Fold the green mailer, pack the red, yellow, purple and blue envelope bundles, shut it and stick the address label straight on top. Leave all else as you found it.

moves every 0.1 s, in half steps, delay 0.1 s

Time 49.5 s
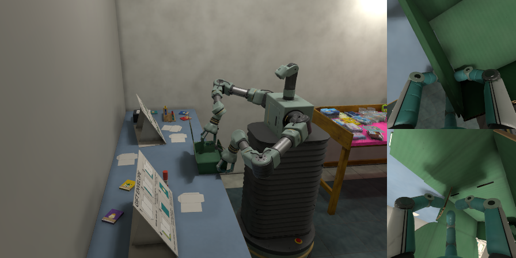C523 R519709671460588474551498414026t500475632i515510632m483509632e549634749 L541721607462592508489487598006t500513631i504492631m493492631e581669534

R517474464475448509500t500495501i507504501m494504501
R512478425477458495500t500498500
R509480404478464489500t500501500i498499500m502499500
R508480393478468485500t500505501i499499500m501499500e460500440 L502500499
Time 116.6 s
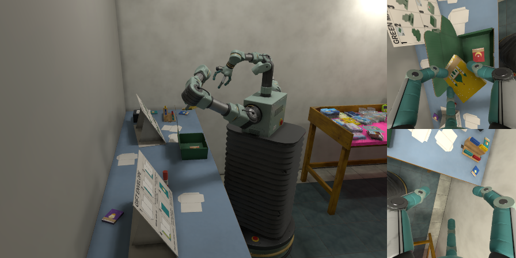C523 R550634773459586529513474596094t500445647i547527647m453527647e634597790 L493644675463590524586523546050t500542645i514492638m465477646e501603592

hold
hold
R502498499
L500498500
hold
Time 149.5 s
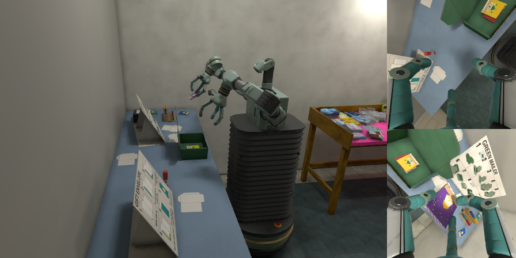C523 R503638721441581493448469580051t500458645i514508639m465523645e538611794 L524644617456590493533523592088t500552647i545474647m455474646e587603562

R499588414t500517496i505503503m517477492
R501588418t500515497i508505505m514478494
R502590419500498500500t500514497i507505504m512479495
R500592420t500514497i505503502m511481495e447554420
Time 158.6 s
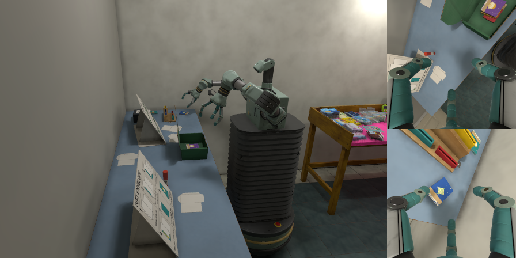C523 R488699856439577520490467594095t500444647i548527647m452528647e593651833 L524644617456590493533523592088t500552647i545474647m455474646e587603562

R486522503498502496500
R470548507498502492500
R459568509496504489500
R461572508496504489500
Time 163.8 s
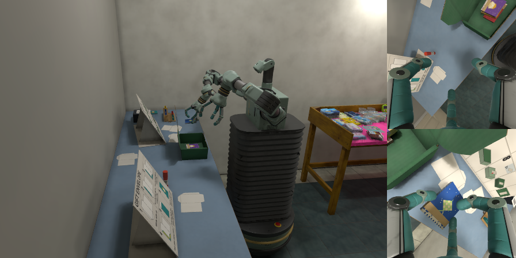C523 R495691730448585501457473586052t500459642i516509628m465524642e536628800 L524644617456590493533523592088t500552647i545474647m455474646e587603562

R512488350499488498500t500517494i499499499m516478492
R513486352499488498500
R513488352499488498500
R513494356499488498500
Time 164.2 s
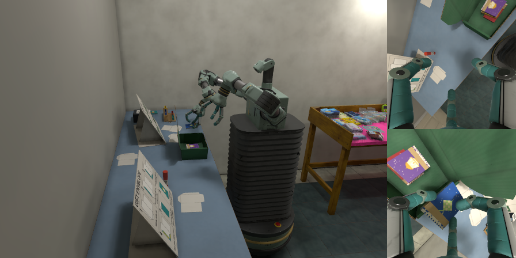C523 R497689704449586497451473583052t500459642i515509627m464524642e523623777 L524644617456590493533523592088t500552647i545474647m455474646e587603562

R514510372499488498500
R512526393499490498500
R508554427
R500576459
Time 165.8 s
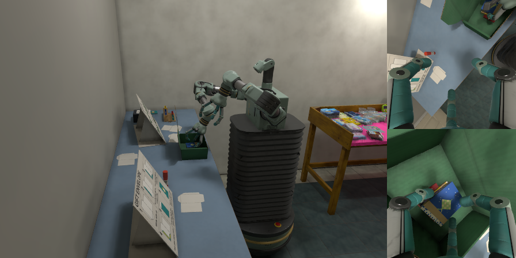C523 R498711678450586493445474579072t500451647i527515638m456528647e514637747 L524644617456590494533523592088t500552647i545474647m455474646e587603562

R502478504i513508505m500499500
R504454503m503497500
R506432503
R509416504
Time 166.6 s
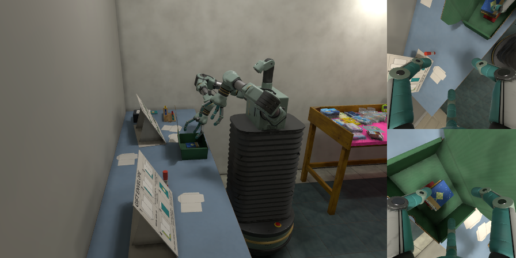C523 R500691679450586493445474579088t500448647i544526647m454526647e516624750 L524644617456590494533523592088t500552647i545474647m455474646e587603562

R504488503
R501496502
hold
hold
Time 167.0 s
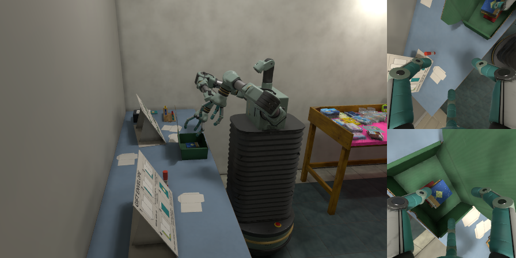C523 R500689679450586493445474579088t500448647i544526647m454526647e517621750 L524644617456590494533523592088t500552647i545474647m455474646e587603562

hold
R502498504
R503498505
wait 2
R502498504
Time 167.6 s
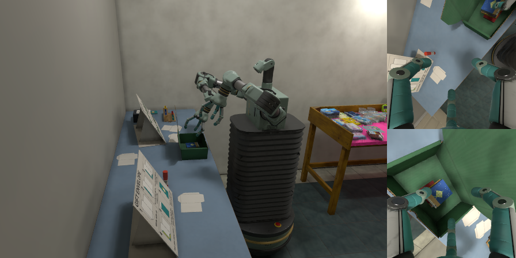C523 R501689679450586493445474579088t500448647i544526647m454526647e517621750 L524644617456590494533523592088t500552647i545474647m455474646e587603562

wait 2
R492466523483516486500t500505500i496498500m504498500e502516549 L480510504511488496500t500496500i496502500m505502500
R483436544465530474500m508495499e511520594 L455524506521476493500t500492500i492504499m508505499
R474410560452542462500t500505500i496497500m509495497e518526625 L436534508531468490500t500498500i496502500m504502500
R471408564448544460500t500508496i493496496 L432536512531466490500t500491499i488507499m512507499
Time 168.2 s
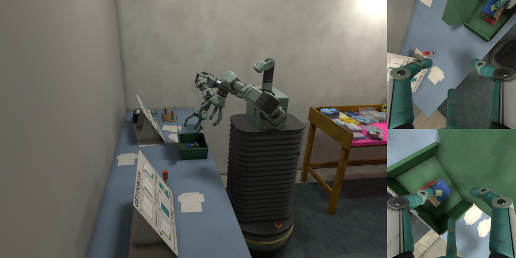C523 R500685681455589490450484585081t500452647i542524647m458524647e518623757 L521646617458591496528517595080t500548647i542476646m459476646e584605562

R470406562448546460500t500511491i491494491m506497494 L432536510534466491500t500493495i496503497m505503496
R472408561449546462500t500510490i489494487m508495489 L435538506534466491500t500490491i494504492m508505489
R474408562449546462500t500507492i496498494m504498494 L436538503534466491500t500491488i493504487m506504488
R474410564448546460500t500505495i496498494m505497493 L435538506533464489500t500491494i496502498m503501499
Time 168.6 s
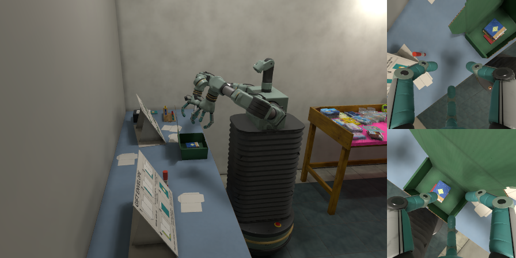C523 R495669692472592472475521595057t500464638i531518638m468519639e522627776 L509652618464593506508497600060t500539642i533481643m468482641e577611563

R466416562449544457500t500507496i496498497m504498496 L434540513534464488500t500493498i490505497m509505498
R455426556450542454500t500506498 L431540519535462485500t500502501i497501496m503501497
R436446546450536450500t500505499i496498499m503498499 L423544530541460480500t500496497i495503495m505503495
R419466535450532445500t500500502 L416548539545458473500t500498497i496502495m504502495
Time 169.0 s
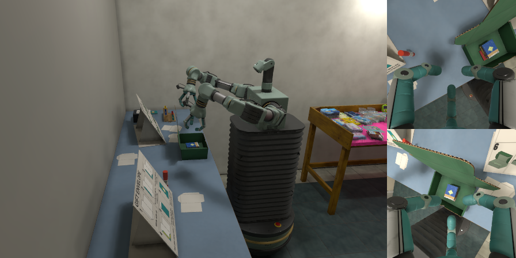C523 R489655701484586451509550586044t500472633i526515633m474516632e527631788 L497660620468593518486477596042t500530636i524486636m476486635e569618564

R400486525451528443500i492495496m509495496 L412552548549458469500t500491493i491505494m509505494
R395498516454524441500t500497500i498499500m503498500 L413552554550458466500t500500499i500501500m500501500
R419504510465516457500t500502498 L437538543538468474500t500499500i502499502m497499502
R457502505480508477500i502501502m498501502 L468520524522482486500t500501502m496498503
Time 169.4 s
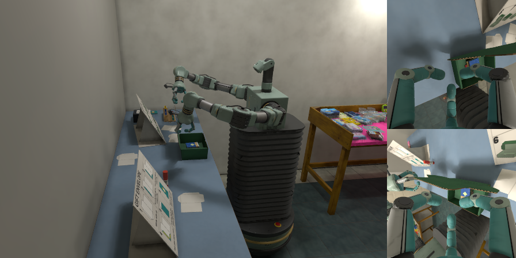C523 R474651706501571430542563565035t500471634i521512631m479512630e525638786 L482668628478590537458457580029t500525631i519489630m482489630e556627572

R489498501 Li502499501
Rt500501500
hold
hold
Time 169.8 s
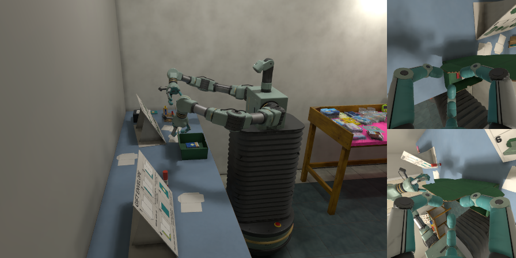C523 R468651706506564424551564558036t500474632i522513632m478513632e523639782 L478671631481588544449453572036t500526633i522487633m478487633e553630575

hold
hold
R501498497 L502500499
L502498499
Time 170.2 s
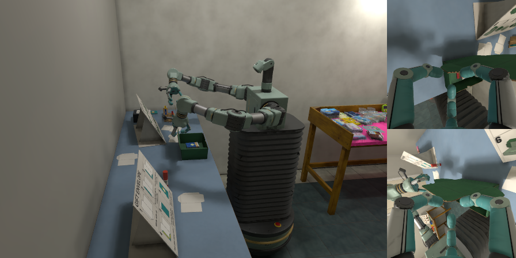C523 R468651706506565424551564558036t500474632i522513632m478513632e523639782 L477671631481588544449453572036t500526633i522487633m478487633e553631575

hold
hold
hold
R506516481t500501500i499499500m501499500
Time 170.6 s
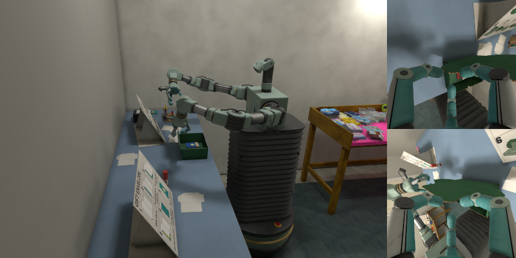C523 R467651706506565424551564558036t500474632i522513632m478513632e522639782 L477671631481588544449453572036t500526633i522487633m478487633e553631575

R508532459501500497500t500504499i495497498m505497498
R510544447t500501500i499499500m501500500
R510540447t500504498i494497497m505497497
R510526460t500502501i498499501m502499501
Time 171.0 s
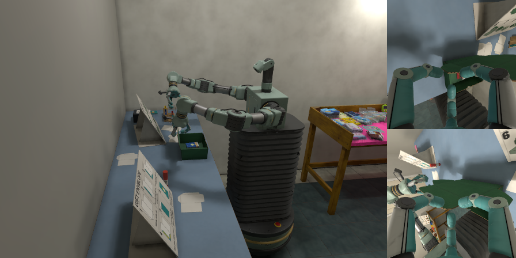C523 R468657699507565424552563558031t500476632i520511632m480511632e521642780 L477671631481588544449453572036t500526633i522487633m478487633e553631575

R512514475t500507501i494496501m506496501
R510504490t500510501i492495502m508495502
R509502495t500502499i497498499m503498499
R506500499t500506496i491495494m509495494
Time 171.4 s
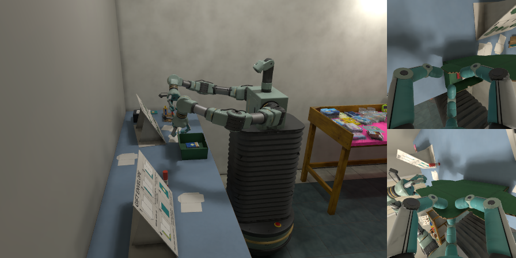C523 R470660695507565424552563558014t500485633i513507633m487507633e520645778 L477671631481588544449453572036t500526633i522487633m478487633e553631575

Rt500511493i485492488m515492488
Rt500513493i484491488m516491488
hold
Rt500509495i487496492m516491489
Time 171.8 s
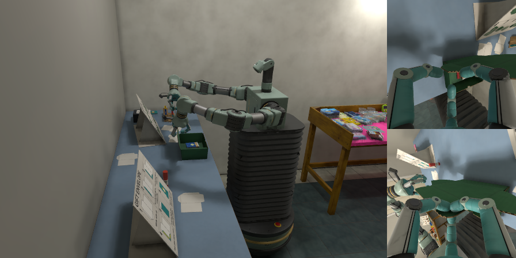C523 R470660695507565424552563558003t500490629i507501628m491505630e521645778 L477671631481588544449453572036t500526633i522487633m478487633e553631575

Rm516491488
Rt500509494m516490487
Ri487497490
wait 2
R518500499497494524500
R532502501497486549500
R542504502495482571500i487495490m515491488
R542510502497482579500
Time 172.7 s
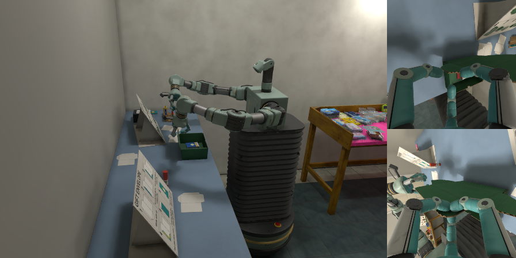C523 R472659695502564424543569559002t500490630i507501629m491505630e522647782 L477671631481588544449453572036t500526633i522487633m478487633e553631575

R537516500497486582500
R534522500497490582500
R531528499496492580500
R530534500497492579500
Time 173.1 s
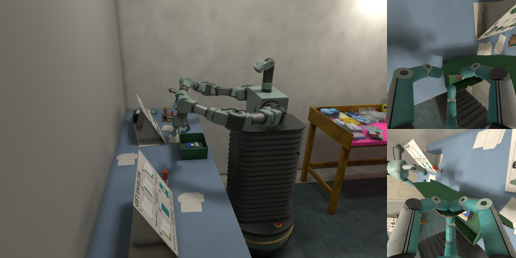C523 R477660696479558421502581559003t500489630i506500629m489503630e529653793 L478671631481588544449453572036t500526633i522487633m478487633e552631575

R527538499498492581500
R525540500501490581500
R520540498501490581500
R515540499504492578500
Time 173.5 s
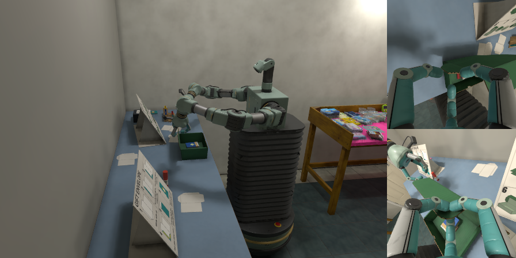C523 R481664696458542419462573557002t500489630i506500629m490503630e537662802 L477671631481588544449453572036t500526633i522487633m478487633e552631575

R511536499503494569500
R508530498504496550500
R501512497502498512500
R496494497501502472500
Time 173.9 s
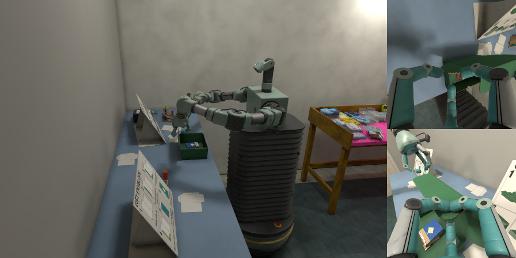C523 R482669696448523418434550556003t500490630i506500629m490504631e544672806 L477671631481588544449453572036t500526633i522487633m478487633e552631575

R492478498498504442500m517492486
R492470498498506426500
R492466498499506419500
R494466497499506423500t500507496i490497492m513493490
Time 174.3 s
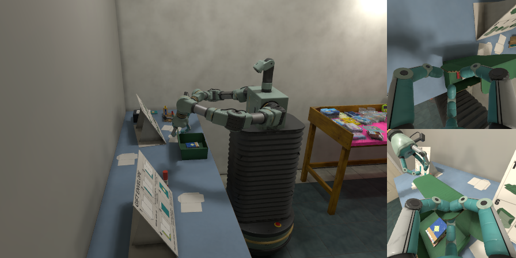C523 R481667696453534419449565557002t500490630i506500629m490505631e540667804 L477671631481588544449453572036t500526633i522487633m478487633e552631575

R496474497500504445500t500502499i496499498m505497497
R501484497t500499500i501500500m499500500
Rt500497500i502501500m498501500
Rt500496500i503502500m497502500
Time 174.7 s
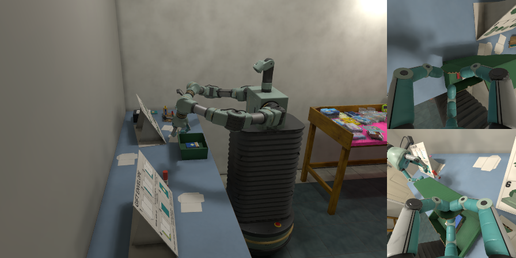C523 R480664696465549420477578557003t500489630i507500630m490505632e534659800 L477671631481588544449453572036t500526633i522487633m478487633e552631575

R502496499500500500500t500496500i504503500m496502500
Rt500493501i510508502m494504501
Rt500493502i509508503m495504501
hold
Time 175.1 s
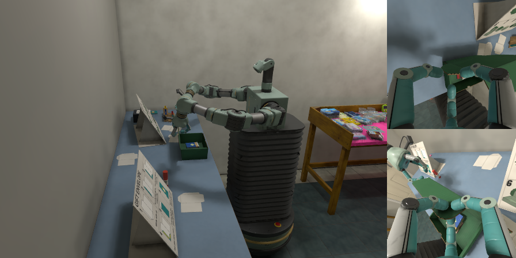C523 R480664696466549420477579558014t500484630i512503630m486507632e534659799 L477671631481588544449453572036t500526633i522487633m478487633e553631575

Ri503503501
Rm499501500
Ri500501500
hold
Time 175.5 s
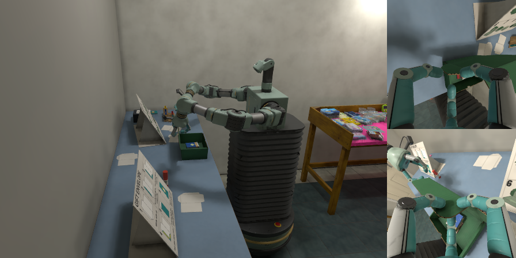C523 R480663696466549420477579557026t500479632i518509632m482510633e534659799 L477671631481588544449453572036t500526633i522487633m478487633e553631575

hold
hold
R504498500
R505496502
hold
R504496500
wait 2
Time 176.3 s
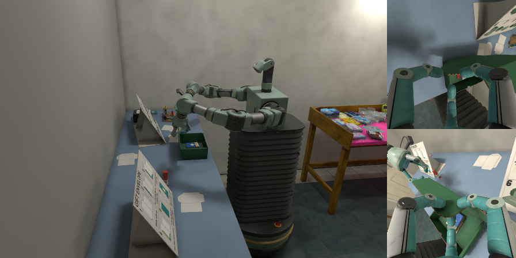C523 R480663696466549420477579558026t500478632i518510632m482510633e534659800 L477671631481588544449453572036t500526633i522487633m478487633e553631575

R510476526499500494500t500497500i503502500m497502500
R514458554501502486500t500496500
R510460577508510473500
R499486578518520463500i502501500m498501500
R481520570531530449500
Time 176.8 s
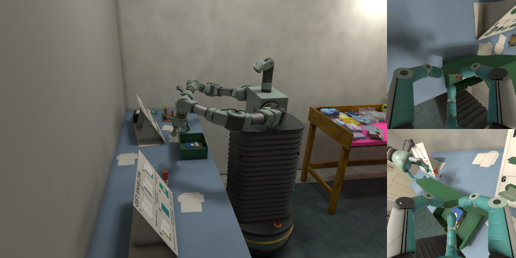C523 R481659703468552421484579559032t500475632i520512632m479512633e537655803 L477671631481588544449453572036t500526633i522487633m478487633e553631575

R465544560539536438500i502501500
R455558554543540429500
R455560552544540430500m499500500
R470542537532530451500
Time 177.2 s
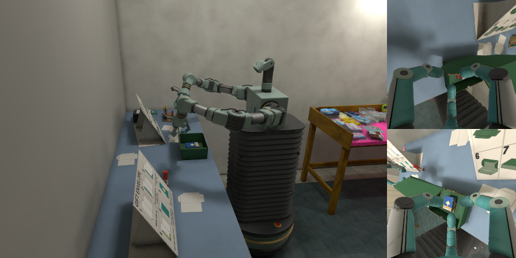C523 R477665715477576439522565573035t500474632i522513632m478513633e534646800 L477671631481588544449453572036t500526633i522487633m478487633e553631575

hold
hold
hold
hold
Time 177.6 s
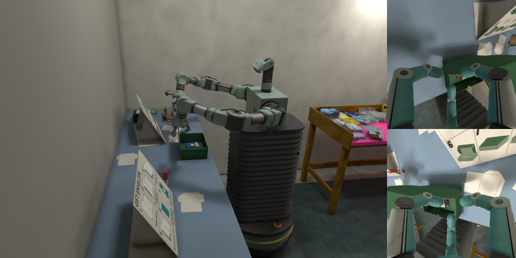C523 R473671720488587453544547576036t500474632i523513632m478513633e529641794 L477671631481588544449453572036t500526633i522487633m478487633e553631575

R498522488501498502500m501500500 L502520512500496500500t500499500i499500500m501500500
R493544474502494504500t500503499i496498498m504498498 L504542525501494502500t500496498i496502498m504502498
R491558466502492504500t500503500i497499500m503499500 L508556535501492502500t500496500i497502500m503502500
R492552468501494506500t500502500i497499499m503498499 L507552533t500497499i497502498m503502498
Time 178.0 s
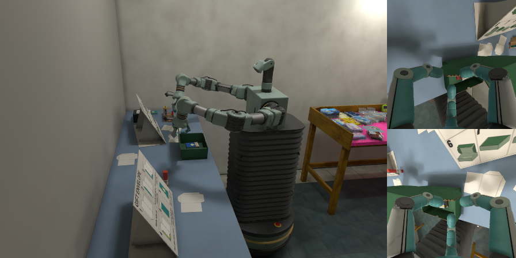C523 R472674718487588453543547577034t500475632i522512632m479512632e529642793 L477674633480588543448453571033t500525632i521488632m479488632e552632575

R496534477500496504500t500506498i492496496m508495496 L506534524501496502500t500494497i492505495m508505495
R504520486t500505501i495497501m505497501 L506518515t500495501i495503501m505503501
R506508494t500510501i492495502m508496502 L507506508t500491502i492504503m507504503
R507504496t500500501i500499501m501500500 L506504503t500500501i499500501m501500501
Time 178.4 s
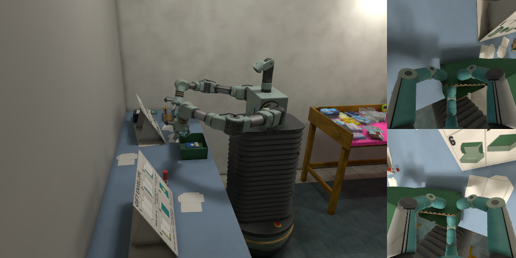C523 R471682714487588454539548579020t500481631i515509630m485508630e527646791 L478682637478587543446452569019t500518631i515492629m485492629e552637574

R504502498t500505496i492495494m509495494 Lt500494496i491505494m509505494
Rt500503500i497498500m502498500 Lt500489492i485509488m515509488
R503498501t500504498i495497498m505497498 L503498501t500487493i484509489m515509489
Rt500507497i491495495m509495495 Lt500492496i489505493m512507492
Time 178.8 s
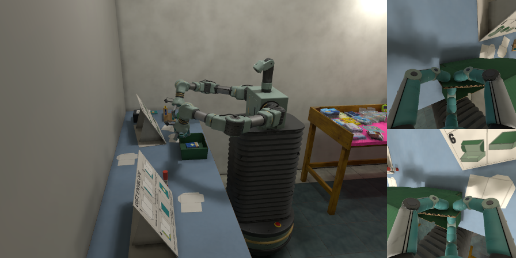C523 R471683713487588453539548579009t500486631i510505630m490506629e527647791 L478683638478587543446452569006t500512629i509496629m490495629e552637574

Rt500509493i488494490m513493490
Rt500508494 Lm513507491
Rt500508494i489496491m514492488 Lt500491495i488504492m514508490
Lm515508490
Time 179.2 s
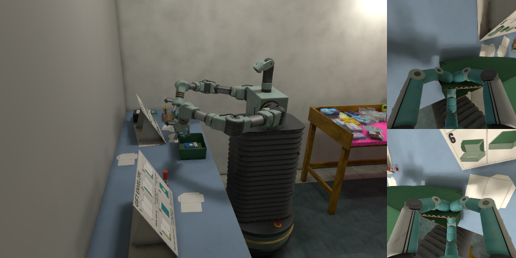C523 R472683714487588453539548579003t500489630i507501628m491505630e527647791 L478682638478587543446452569003t500510630i507499628m491495630e552637574

Lt500490494i487505491m516509489
Lt500490493i487505489m516509487
hold
R502496499500504500500 L502500499501494497500
R504496500496524489500 L506500499507474487500
R507498501493550474500 L509500500512450475500
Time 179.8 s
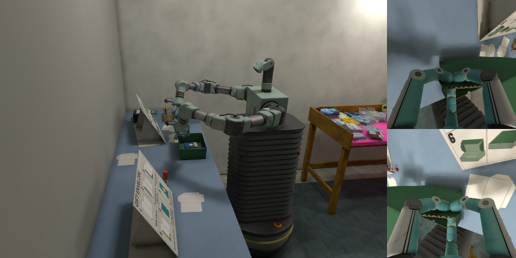C523 R472683713487588454541547578003t500490630i507501628m491506630e527647791 L478682638478587543445452568002t500509630i507499629m491494631e552637574

R510498501490568465500 L512500500517432468500
R511498503488576461500 L512500500519424464500
R514496504488576461500t500510494i486496491m516490488 L513500500521422463500m516510487
R517496502487578459500 L516500500520420462500
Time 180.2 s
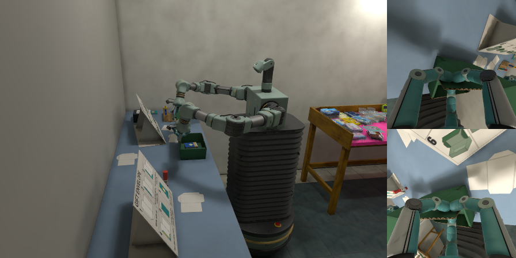C523 R473683713487588453575539553003t500490629i508500628m491506630e527648791 L480682638478587543416460537002t500509630i507500629m491494631e552637574

R525496500487578459500m516489487 L523498504520420462500
R532498496487578459500i485497489m516488485 L529496507520420462500i486503489m516511486e510498490
R539498492488578461500 L537496514521422463500
R544498485488576461500i485498489 L542496523520422466500t500492494i485502489m515512485
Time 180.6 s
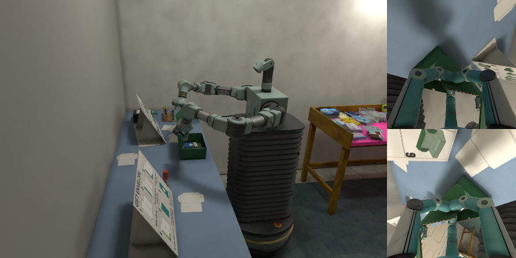C523 R477683713487587453597520511002t500492629i508499629m492507632e528650793 L483682639477587544403479491002t500508630i508500629m492493632e554638572

R547496477488572466500i486497489 L541496533519426469500
R544496467487568468500m516489485 L539496542518432470500t500490494i484504489m516513484
R539496458489560472500 L530498550517440473500
R529498452488552474500 L521498555517448477500
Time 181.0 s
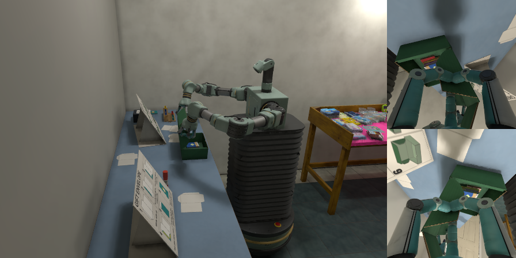C523 R484682709484587453595500468001t500492629i507500629m493507632e529653794 L490682644474587543414500449001t500508629i507500629m492493632e556638570

R520498453490542478500t500508495m515488485 L513500552513458482500m516514484
R512498459492526486500i487496490 L505500543509474488500m517515482
R506498481502492504500 L503500521499508503500
R502498504507458521500m517487482 L502500499489542517500m519513482
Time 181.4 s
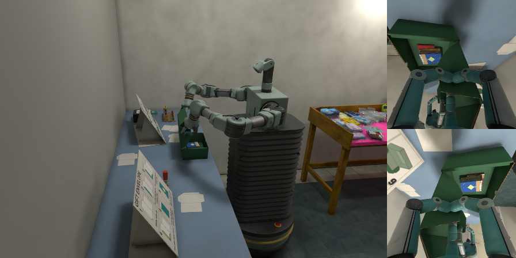C523 R486682703483586452584487447002t500491629i507501628m491508634e527655790 L491682651473586542429512431002t500508629i506499629m490493634e553639573

R497498520514432534500 L501500481482568530500
R492498527515420540500 L498498471478580535500
R489496529516416542500 L492498468477586538500
R484496529515418540500m518489483 L490498469477582538500i487505489
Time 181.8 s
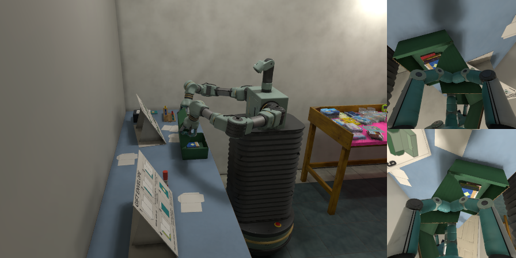C523 R486682706484587453598507480002t500491629i507501629m490507633e528653792 L491682647475587543408493461002t500508630i506499630m489493634e554638572

R487496518511440528500t500503498i493499495m512492488 L491498480485560526500t500496497i492503493m514508487
Rt500495502i503505501m501499496 L497498490t500506501i503496500m502501495
Rt500488504i511509503m493504499 Lt500512503i511492503m493496499
Rt500487505i512509504m492505500 Lt500513504i512491504m492495500
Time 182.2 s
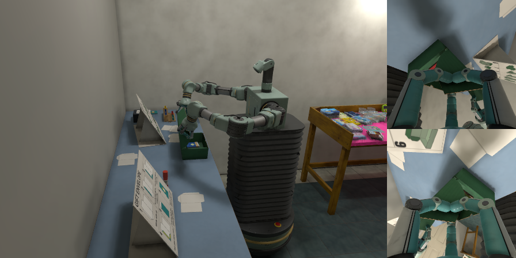C523 R483682710486587453597522512005t500489629i507503629m489506632e529651794 L489682644476587543403478492005t500510629i507497629m489494632e555637571

Rt500490503i510507504m492505501 Lt500510503i511493503m492495501
Rt500497500i506505502m496502501 Lt500503500i505496501m496498500
R503498501 Li502499500m499499500
R504494503t500499500i502502500m498501500 L501494497498502501500t500502500i502499500m498499500
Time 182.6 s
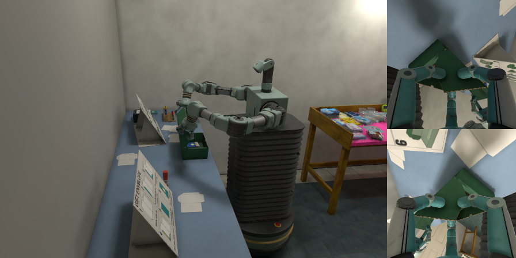C523 R483682709486587453597522513028t500478633i519511633m481511633e529651794 L489682644476587544403477493027t500522633i519489633m481489632e555637571

R503478514499496503500i501500500 L503478485499504503500i502499500
R505456529500492504500t500496500i502501500m497502500 L507456471497508504500t500504500i503498500m497498500
R507432542500492504500m497502500 L514432458498508505500
R511422546502494504500 L520422457m498499500
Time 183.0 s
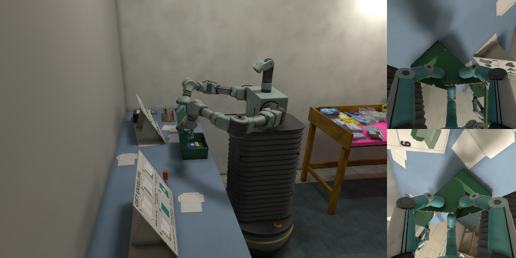C523 R484678712486587453596524515033t500475633i521512633m479512633e530649795 L490678641477587543403476496033t500525633i521488633m479488633e556636570

R509438534 L517438468
R507466517
hold
hold
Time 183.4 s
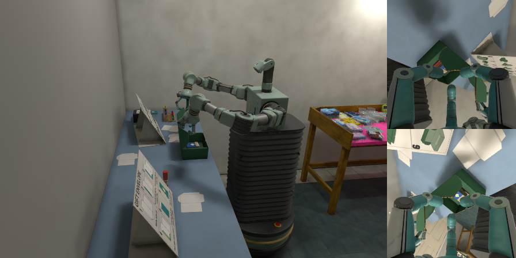C523 R485669717486587453595525517036t500474633i522513633m477513633e532643798 L492669636476587544403474497035t500526632i522487633m478487633e561631567

L503498501
R498496501501502497500t500497500i503502500m497502500 L500496500500496496500t500504500i503498500m497498500
R478492505502518483500t500494500i506503500m495503500 L483492493501480481500t500506500i506496500m495497500
R450488509505534463500t500497500i503501500m498501500 L458488486502462462500t500503500i503498500m497498500
